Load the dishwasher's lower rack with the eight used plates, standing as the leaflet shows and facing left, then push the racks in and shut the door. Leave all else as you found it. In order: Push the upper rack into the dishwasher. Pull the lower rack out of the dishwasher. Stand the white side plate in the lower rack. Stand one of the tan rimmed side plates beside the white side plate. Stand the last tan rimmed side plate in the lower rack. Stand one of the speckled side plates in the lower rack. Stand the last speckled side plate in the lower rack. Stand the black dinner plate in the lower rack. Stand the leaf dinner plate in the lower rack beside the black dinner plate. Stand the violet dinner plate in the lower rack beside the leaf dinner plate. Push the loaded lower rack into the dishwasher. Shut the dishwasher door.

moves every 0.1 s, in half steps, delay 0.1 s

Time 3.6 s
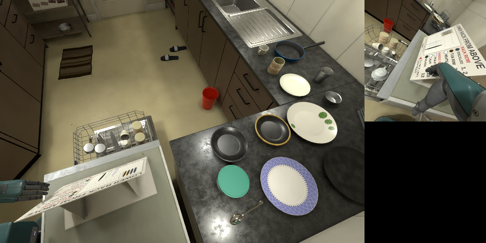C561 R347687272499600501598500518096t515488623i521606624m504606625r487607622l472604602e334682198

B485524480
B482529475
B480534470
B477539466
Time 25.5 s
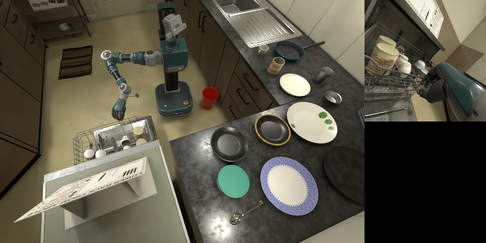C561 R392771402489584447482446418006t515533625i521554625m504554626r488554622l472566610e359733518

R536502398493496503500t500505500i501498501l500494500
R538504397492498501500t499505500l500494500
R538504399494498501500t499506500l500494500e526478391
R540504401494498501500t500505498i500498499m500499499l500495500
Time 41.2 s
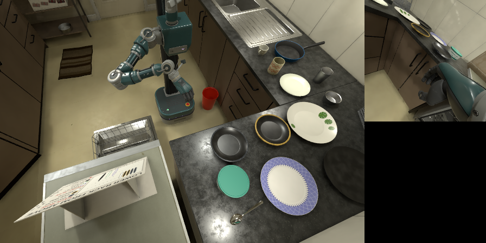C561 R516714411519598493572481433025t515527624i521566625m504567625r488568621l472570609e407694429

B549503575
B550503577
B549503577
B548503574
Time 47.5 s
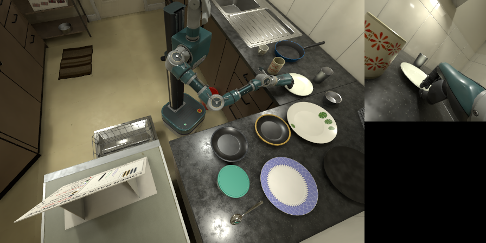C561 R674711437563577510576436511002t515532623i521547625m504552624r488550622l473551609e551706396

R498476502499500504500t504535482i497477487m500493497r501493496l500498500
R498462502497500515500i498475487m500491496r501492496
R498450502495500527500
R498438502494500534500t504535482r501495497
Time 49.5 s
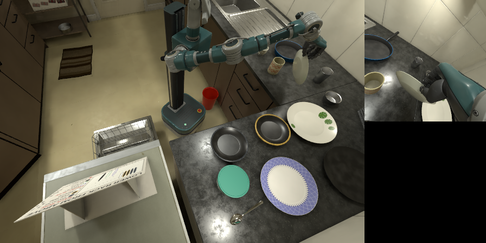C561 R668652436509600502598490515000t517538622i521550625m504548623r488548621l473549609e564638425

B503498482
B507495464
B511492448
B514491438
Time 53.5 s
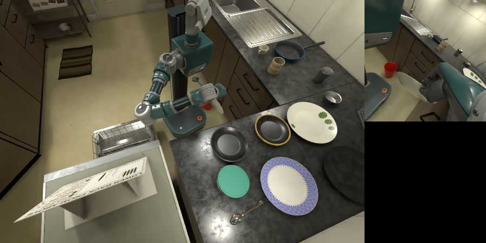C561 R547699401501598521574485566000t516537623i521549625m506548623r488547621l473549609e455682363

R382574477497498507500t499531485i497472483m499489493e375504572
R384572477495498507500e383490579
R385566475495500507500e398480584
R387566472493502507500e409468588
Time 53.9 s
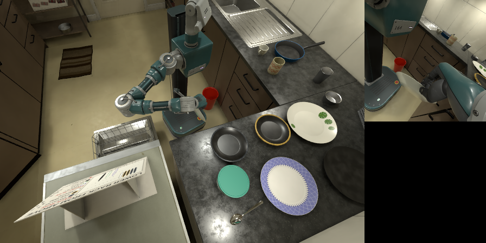C561 R521715395498598519574489567000t516537623i521549625m505547623r488546621l473549609e428683377

R385568471491504508500e421460590
R380566470492504510500e433456590
R380562470490506510500e446452583
R380562468488506510500e459454577
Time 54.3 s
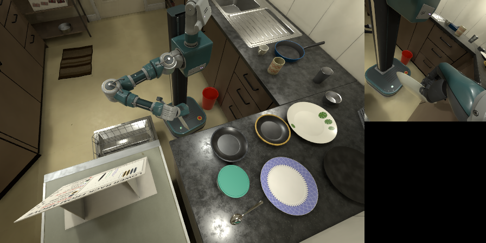C561 R496730388493599514576496565000t516536623i521549625m504547623r488546621l473549609e411676396

R382564465488506512500
R383564463488506512500
R385562461486508513500
R387562460484508513500
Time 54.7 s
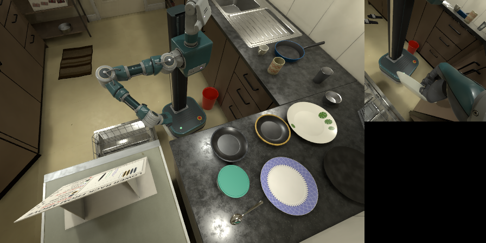C561 R471744380486599507579507561000t516536623i521548625m504547623r488546621l473549609e404667410

R386562458485508515500
R386564454483508515500
R387568452483508517500
R391572453483508517500
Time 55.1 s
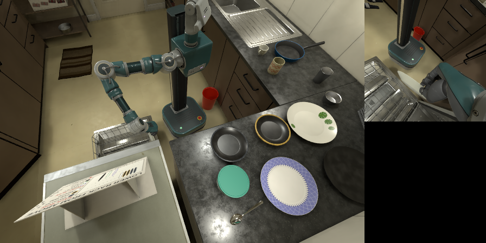C561 R446758370477597497581521555000t516536623i521548625m504547622r488546621l473549609e403663414

R395576453481506518500
R404582453481506518500
R412586453483506517500m501491493r500498499
R427582459485504515500
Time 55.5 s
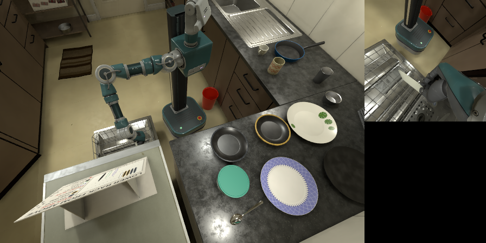C561 R422774360465593487580537547000t516536623i521548625m504547622r488546621l473549609e404666409

R440572464486502513500
R456560474488502510500
R468548480489502508500
R482532489493502505500
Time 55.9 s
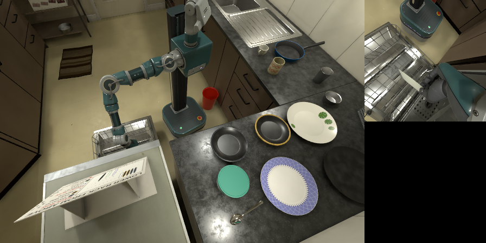C561 R408790351456587479577549541000t515536623i521548625m505547622r487547621l473549609e407674402

R491518494
R500508498498500502500
hold
hold
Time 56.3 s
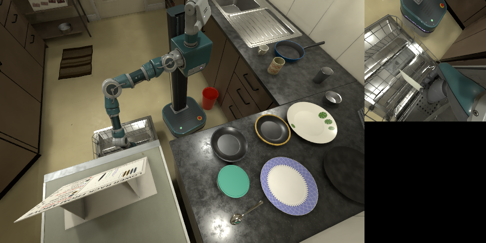C561 R405795349453585477576552539000t515535624i521548625m505547622r487547621l473549609e409678399

hold
hold
hold
R502496502
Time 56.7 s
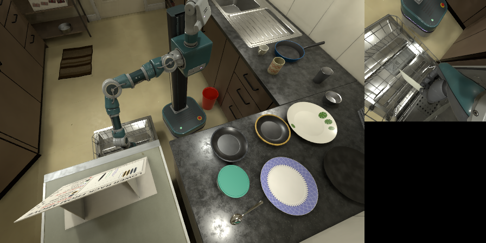C561 R405795349453585477576552539000t515535624i521547625m505547622r487547621l473549609e409678399

R504494501t500532484i497473483m500491494r501496499
hold
hold
hold
R509506506498502500500
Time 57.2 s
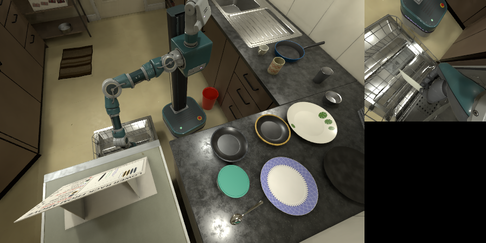C561 R405795349453585477576552539000t515535624i521547624m506547622r487546622l473549609e409677399

R517514513498504500500
R519520517500506500500
R515524515500506500500
R512532510
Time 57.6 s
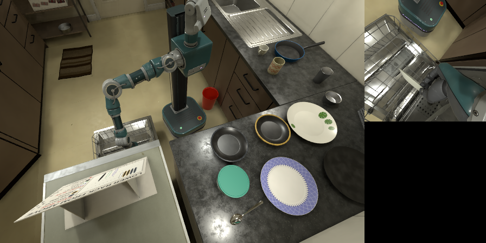C561 R408798351453585478577552537000t515535624i521547624m506546622r487546622l473549609e409678398

R507538507
R505542503
R502544502
R504544501
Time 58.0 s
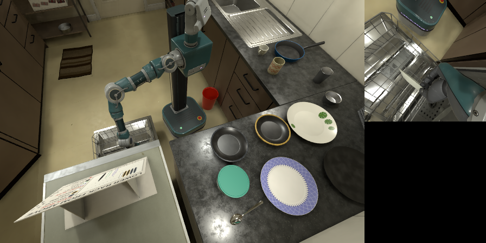C561 R409806353452585479578552536000t515535624i521547624m506546622r487546622l473549609e412684395

R509546504
R513544506t501533484m499492495r501496497e525538479
R515544505e527538479
R515544503
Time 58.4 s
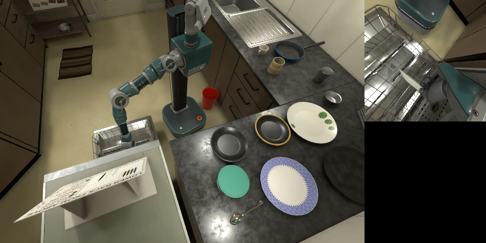C561 R411818353452585479578552536000t515535624i521547624m506546622r487546621l473549609e418693390

R513546506
R509538506
R507530505
R494520499
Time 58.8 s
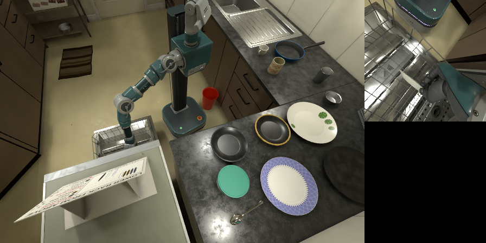C561 R413826354452585479578552536000t515535624i521547624m506546622r487546621l473549609e421699389

R480512493
R470506489
R466504490
R464504491t501535483r501497499
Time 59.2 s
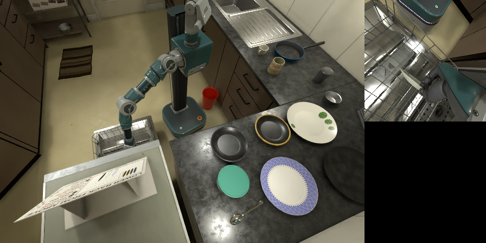C561 R409830352452585479577552535000t515534624i521546624m506546621r488545620l473549609e423704389

R466504492500500500500t500527489i498481489m499494497r501498500
Rt500510497i499493497m500498499r500499500
R496498503t500500499i500501500m500501500r500501500
R507496505t500500499i500502500m500502500r499503500l500502500
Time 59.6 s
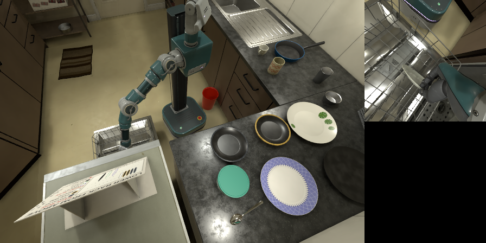C561 R403830350453585479578552535000t515532624i520546624m506546621r488544621l473549609e424708390

R507496505t500500499i501502500m500503500r500504500l500503500
R509494502t500499500i500503500m501503501r500504500l500504500
R509494502t500496500i500509501m501508501r500508500l500507500
R507496503t500490500i501520500m500515502r499518501l499517501
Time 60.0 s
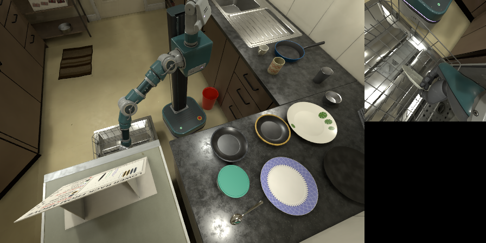C561 R404830350452585479578552535003t515530624i521549624m506548621r488548620l473551609e423707390

Rt500492500i500517501m500513502r500517501l499513500
Rt500496501m498512503l500508500
Rm498507502r500506500l500506499
R500496502t500501500l500505500
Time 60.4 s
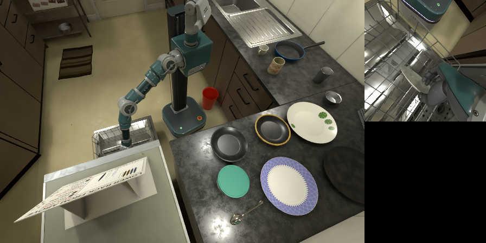C561 R404830351452585479578552535028t515522624i521567625m507563624r488565621l472565609e423706390

R502490502m499502500
R505480503m499501500
R507464503
R509448504t500502500
